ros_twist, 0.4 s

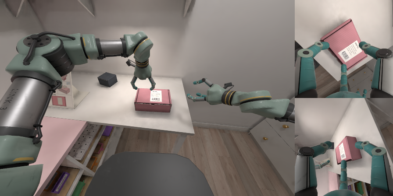R 550 -237 183, 78 48 -41, -47 -1 -89, 67, tips 0 -43 147, 35 20 147, -36 20 147. L 595 44 189, 31 -1 -95, 95 -4 31, 85, tips 0 52 147, 43 -25 147, -43 -25 147. Base. Camera 109 2 517, 75 3 -67, 5 -100 0

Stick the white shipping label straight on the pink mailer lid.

right_twist: {linear: {x: 0.000, y: 0.000, z: 0.000}, angular: {x: 0.00, y: 0.00, z: 0.00}}
right_gripper: {position: 0.102}
right_thumb: {thumb_x: 0.000, thumb_y: -0.013, thumb_z: 0.000}
right_index: {index_x: 0.011, index_y: 0.006, index_z: 0.000}
right_middle: {middle_x: -0.011, middle_y: 0.006, middle_z: 0.000}
left_twist: {linear: {x: 0.009, y: 0.180, z: 0.049}, angular: {x: 0.00, y: 0.00, z: 0.00}}
left_gripper: {position: 0.101}
left_thumb: {thumb_x: 0.000, thumb_y: 0.000, thumb_z: 0.000}
left_index: {index_x: 0.000, index_y: 0.000, index_z: 0.000}
left_middle: {middle_x: 0.000, middle_y: 0.000, middle_z: 0.000}
cmd_vel: {linear: {x: 0.000, y: 0.000}, angular: {z: 0.000}}
